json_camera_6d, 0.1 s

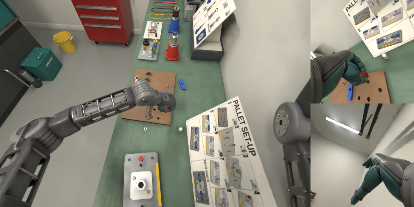R 199 -358 97, -13 -61 78, 5 -79 -61, 96, tips 15 -12 123, 21 106 124, 4 106 125, -13 107 122. L 53 30 661, -3 39 92, -97 23 -13, 15, tips 15 -31 124, 24 -61 126, 6 -62 125, -10 -43 56. Base. Head 6 60. Camera 1598, 0 -50 -87
{"right": {"position": [0.199, -0.358, 0.097], "rotation": [-0.990, 0.039, -0.135, 0.052, -0.788, -0.613], "gripper": 0.096, "thumb": [0.015, -0.012, 0.123], "index": [0.021, 0.106, 0.124], "middle": [0.004, 0.106, 0.125], "ring": [-0.013, 0.107, 0.122]}, "left": {"position": [0.053, 0.030, 0.661], "rotation": [0.260, 0.891, -0.372, -0.965, 0.228, -0.129], "gripper": 0.015, "thumb": [0.015, -0.031, 0.124], "index": [0.024, -0.061, 0.126], "middle": [0.006, -0.062, 0.125], "ring": [-0.010, -0.043, 0.056]}, "base": [0.000, 0.000, 0.000], "head": [0.110, 1.050]}

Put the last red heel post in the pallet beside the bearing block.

{"right": {"position": [0.199, -0.358, 0.097], "rotation": [-0.990, 0.039, -0.134, 0.052, -0.788, -0.613], "gripper": 0.096, "thumb": [0.015, -0.012, 0.123], "index": [0.021, 0.106, 0.124], "middle": [0.004, 0.106, 0.125], "ring": [-0.013, 0.107, 0.122]}, "left": {"position": [0.018, 0.060, 0.641], "rotation": [0.294, 0.883, -0.367, -0.955, 0.257, -0.145], "gripper": 0.000, "thumb": [0.016, -0.039, 0.122], "index": [0.023, -0.055, 0.124], "middle": [0.006, -0.060, 0.124], "ring": [-0.010, -0.043, 0.056]}, "base": [0.000, 0.000, 0.000], "head": [0.110, 1.050]}
